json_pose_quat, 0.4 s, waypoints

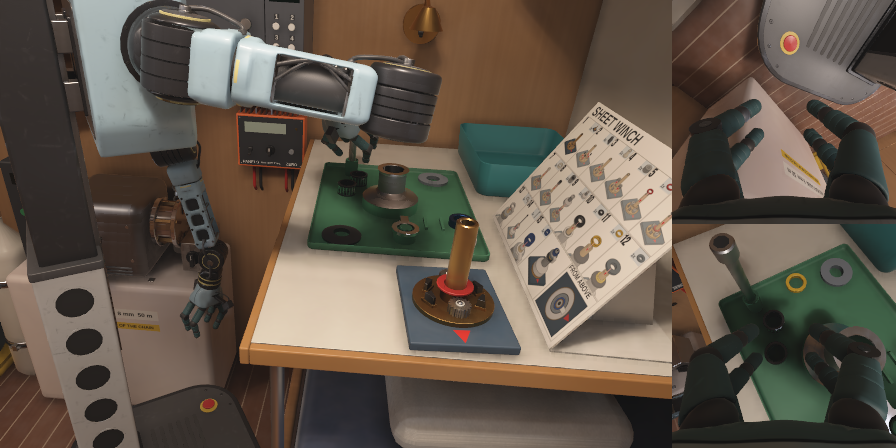R 481 -2 998, 56 32 -76, 50 -87 0, 51, tips 19 -33 131, 19 34 131, -19 33 131, -19 -33 131. L 159 202 463, -20 2 -98, -90 -40 18, 46, tips 19 31 131, 19 -31 131, -19 -31 131, -19 31 131. Base. Camera -74 -879 1358, 45 76 -47, 87 -48 5
{"right": {"position": [0.481, -0.002, 0.998], "rotation": [0.087, -0.908, -0.242, -0.332], "gripper": 0.051, "thumb": [0.019, -0.033, 0.131], "index": [0.019, 0.034, 0.131], "middle": [-0.019, 0.033, 0.131], "ring": [-0.019, -0.033, 0.131]}, "left": {"position": [0.159, 0.202, 0.463], "rotation": [0.047, 0.831, -0.547, -0.089], "gripper": 0.046, "thumb": [0.019, 0.031, 0.131], "index": [0.019, -0.031, 0.131], "middle": [-0.019, -0.031, 0.131], "ring": [-0.019, 0.031, 0.131]}, "base": [0.000, 0.000, 0.000]}

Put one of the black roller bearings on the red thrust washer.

{"right": {"position": [0.484, 0.017, 0.943], "rotation": [0.096, -0.902, -0.260, -0.331], "gripper": 0.050, "ring": [-0.019, -0.034, 0.131]}, "left": {"rotation": [0.046, 0.831, -0.547, -0.090], "gripper": 0.047, "index": [0.019, -0.031, 0.132], "middle": [-0.019, -0.031, 0.132], "ring": [-0.019, 0.032, 0.132]}}
